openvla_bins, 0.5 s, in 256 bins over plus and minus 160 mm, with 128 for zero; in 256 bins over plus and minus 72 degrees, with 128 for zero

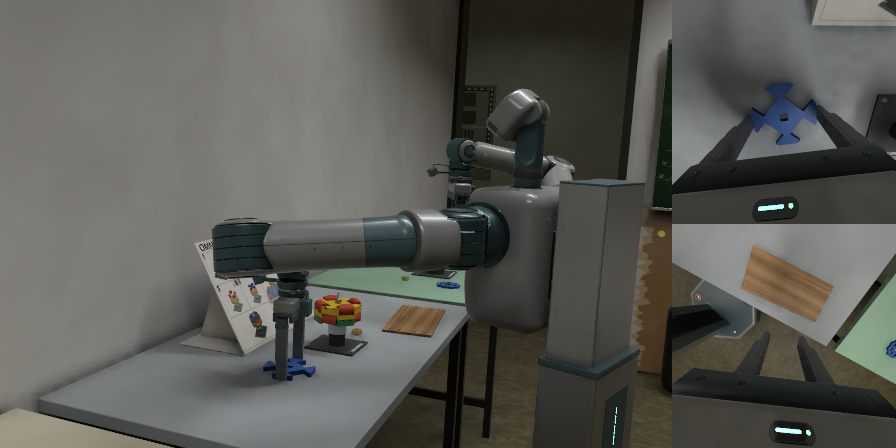R 355 43 1963, -4 99 13, 2 -13 99, 52. L -106 325 1528, -4 99 14, 23 -12 96, 115. Base. Camera 540, 4 -99 -13

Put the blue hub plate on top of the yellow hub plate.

128 128 128 128 128 128 104 130 103 127 128 128 128 208 128 128 128
